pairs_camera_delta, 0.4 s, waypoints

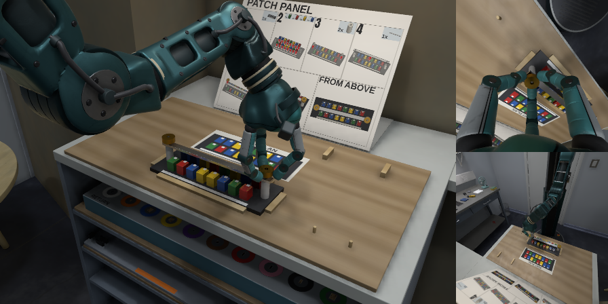R 66 30 715, 0 87 50, -94 -17 29, 22, tips 0 -20 152, 17 10 153, -17 10 152. Base. Camera 464, 0 -86 -51

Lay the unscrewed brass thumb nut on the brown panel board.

position x=+0 y=+0 z=-1 rotation rx=+0.4 ry=-37.5 rz=-21.9 grip=-17 thumb thumb_x=+0 thumb_y=+9 thumb_z=-4 index index_x=-12 index_y=-6 index_z=-6 middle middle_x=+11 middle_y=-6 middle_z=-6 | base forward=+0 left=+0 turn_left=+0.0
